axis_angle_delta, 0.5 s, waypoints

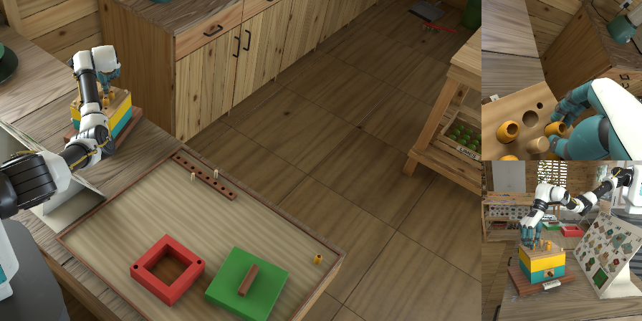R 551 -607 169, 0 0 -100, 90 -43 0, 15, tips 15 32 124, 24 62 125, 6 62 125, -10 43 56, -22 42 51. Base. Camera -767 -69 1288, 51 -47 -72, -60 -80 10

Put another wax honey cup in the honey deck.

position: 0.0 0.0 -0.1; rotation: -0.30 0.05 -0.95 0.3; gripper: 0.1; thumb: 0.0 0.8 -0.2; index: -0.2 -0.5 -0.2; middle: 0.0 -0.4 -0.1; ring: 0.0 0.0 0.0; little: 0.1 -0.1 0.1
base: 0.0 0.0 0.0
